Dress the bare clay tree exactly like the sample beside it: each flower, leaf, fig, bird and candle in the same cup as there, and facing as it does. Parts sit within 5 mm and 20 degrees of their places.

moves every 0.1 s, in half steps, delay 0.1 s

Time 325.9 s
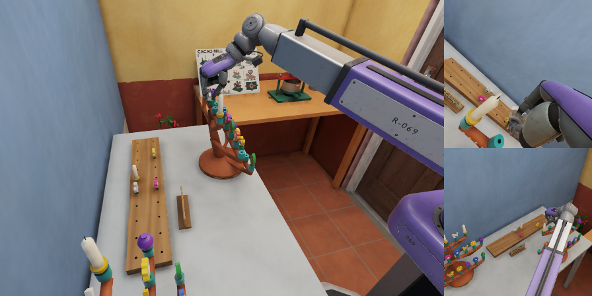C536 R496578427489599505404491475000t515540621i516564622m507532570r492528564l484531556e543535416

R515502511
R507502503496500498500
hold
hold
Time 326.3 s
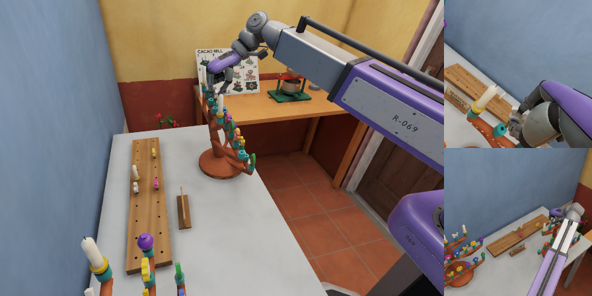C536 R500577430492600498404491475000t515540621i516564622m507532570r492528564l484531556e545535422

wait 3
R499500498
hold
hold
R500498497
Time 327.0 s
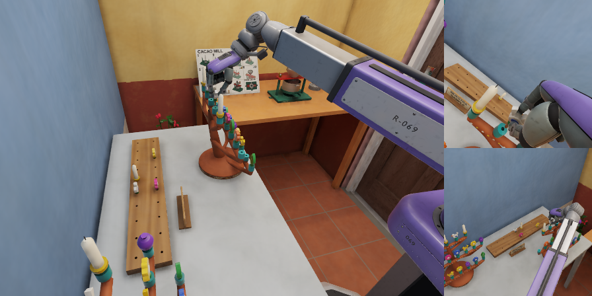C536 R499578429492600498404492475000t515540621i516564622m507532570r492528564l484531556e545535422

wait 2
R502502499
R503506498
R504510499
R502512499
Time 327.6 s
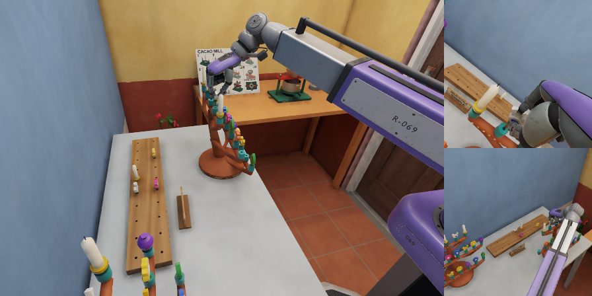C536 R500579429492600498404492475000t515540621i516564622m507532570r492528564l484531556e545536422

R502512499
R502512499
R502510499
R500510497
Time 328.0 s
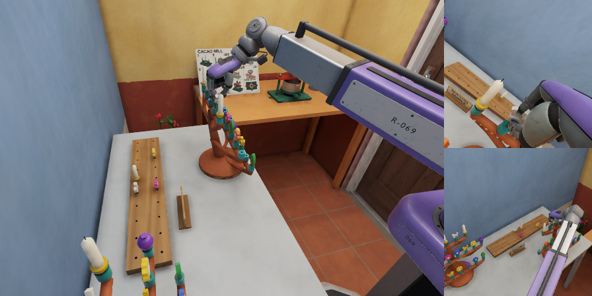C536 R500582429492600498404492475000t515540621i516564622m507532570r492528564l484531556e545538422

R500510497
R502510499
R502506499
hold
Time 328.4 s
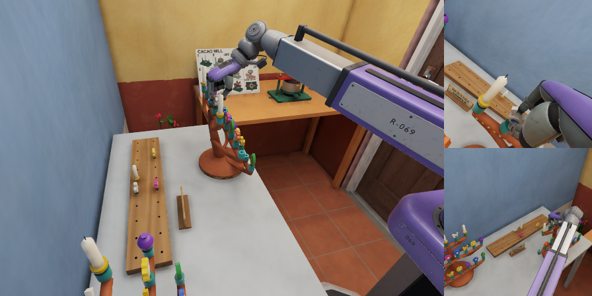C536 R500584429492600498404492475000t515540621i516564622m507532570r492528564l484531556e545540422

hold
R499500498t502510496i501491498r500500499
R499502498t500503499i500497500
Rt500499500i500501500r499500500l500500499
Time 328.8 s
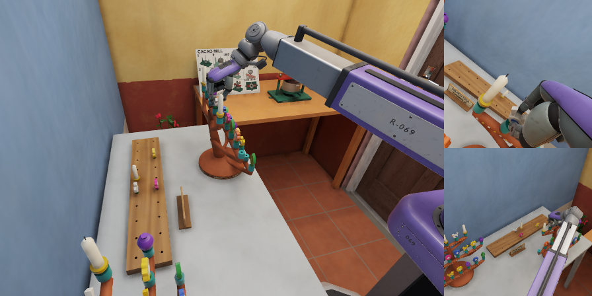C536 R500584429492600498404492475000t515540621i515565622m507532570r492528564l484531556e545541422

Rr500500499l500500499
Rt500499500r500500499l500500501
Ri500501500r501500500l500500501
R500490500t500497500i500503500
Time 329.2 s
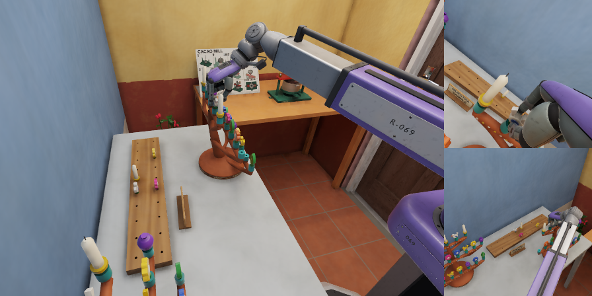C536 R500584429492600498404492475000t515538621i516566623m507532570r492528564l483531556e545541422

R500478500t500491500i500508500m500500504r500500503l500500502
R500466500t500487500m500501506r499501506l500500508
R500458500501500502500m500503512r499501509l500500510
R498450497510502503500m500503508r499503507l500500506
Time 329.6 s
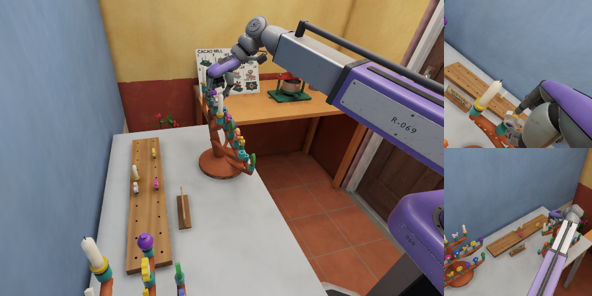C536 R500580430492600498404492475010t515528621i516573623m507533574r492529569l483531561e545538422

R491448491521504505500i499500500m500501504r499502505l500500503
R476458483523508505500i499499500m499501503r500501503l500500503
R459474478520512503500i499498500r500501503l499502506
R440500474507514500500i500497500m500501503l499502504
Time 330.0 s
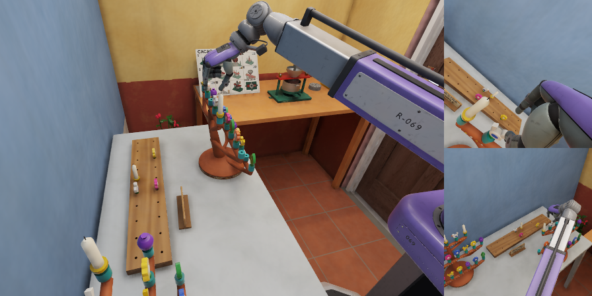C536 R496571428489599511403492478014t515525621i515574623m506535582r492531576l483531566e544530416

R423524472493514497500m500501503l500501502
R417544473486516498500m500501503l500501502
R418556475486518498500
R421564476487518499500m500501502
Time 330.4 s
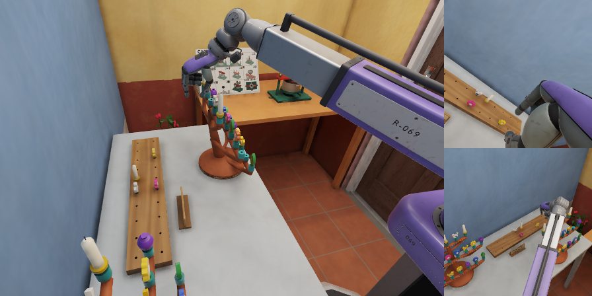C536 R481577423493599507401493489014t515525621i515571623m506536585r492532578l482532570e531532410

R420572474489518498500
R421574473492518499500m500500501
R421574473494518499500
R421570473497518500500
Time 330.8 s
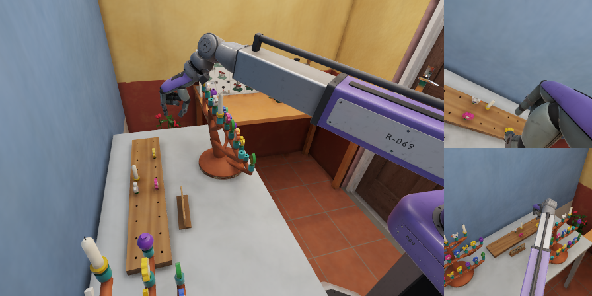C536 R464591418495600501400495503014t515525621i515571623m506536587r492532578l482533571e516544406

R421570473500518500500
R423574474500516500500
R427578481500516500500
R429584487500514500500
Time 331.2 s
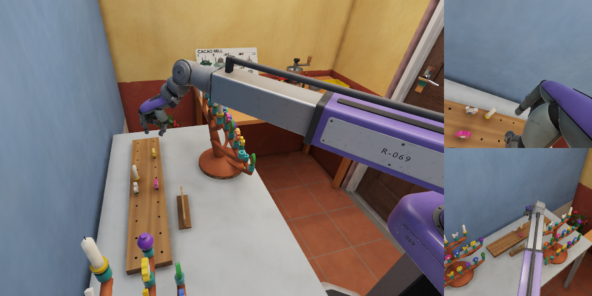C536 R445609413496600500401496516014t515525621i515571623m506536587r492532578l482533571e497560399

R435584492502514499500
R440580496502512499500
R446574497501508502500
R457564499501504502500
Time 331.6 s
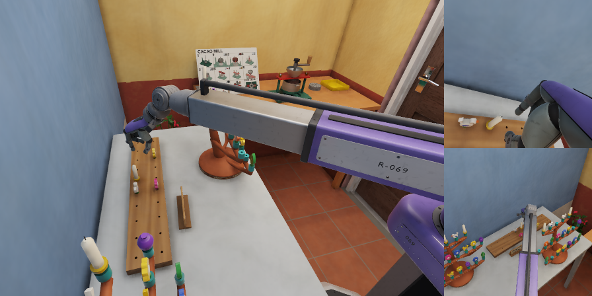C536 R434624412498600501403497523014t515525621i515571623m506536587r492532578l482533571e486571397

R469552498
R480538497
R490526497
R497512500
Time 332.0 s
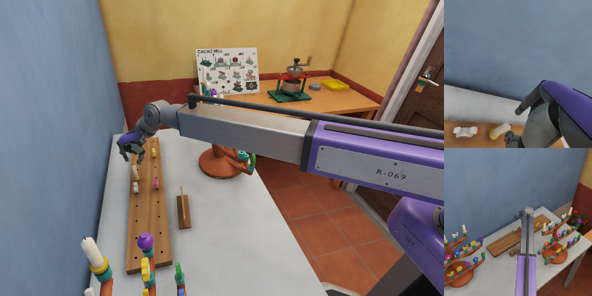C536 R427634411497600501403497524014t515525621i515571623m506536587r492532578l482533571e479581396

hold
hold
R502496499
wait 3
R503496500
hold
hold
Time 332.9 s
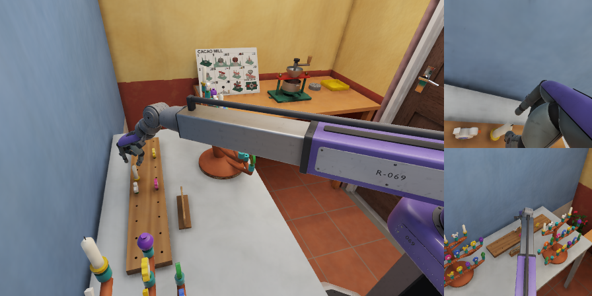C536 R427635411497600501403497524014t515525621i515571623m506536587r492532578l482533571e479583396

hold
R503510498
R505520497
R503516498
hold
